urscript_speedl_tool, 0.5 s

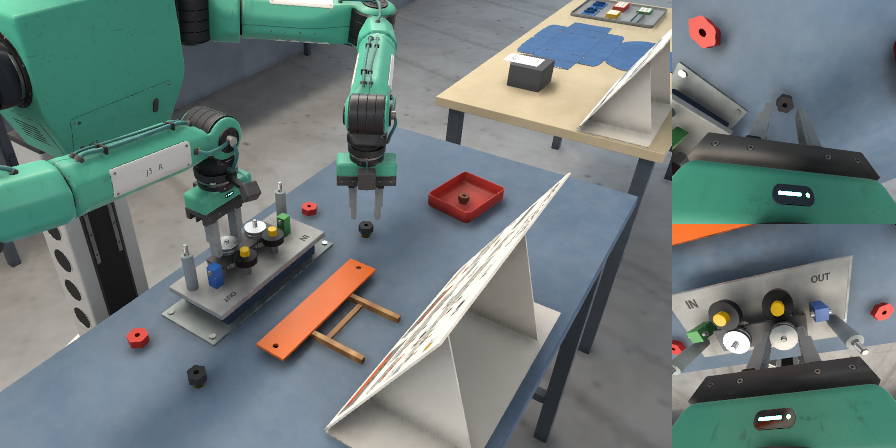R -193 617 826, 0 100 0, -58 0 -81, 38. L 54 656 977, 0 100 0, 100 0 -2, 36. Base. Camera 713, 0 57 82, 100 1 0

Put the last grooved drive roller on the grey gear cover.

speedl(in_tool([0.000, 0.000, 0.015, 0.00, 0.00, 0.00]), a=5) # right
rq_move(192) # right
speedl(in_tool([0.000, 0.000, 0.000, 0.00, 0.00, 0.00]), a=5) # left
rq_move(172) # left
set_base([0.000, 0.000, 0.000])
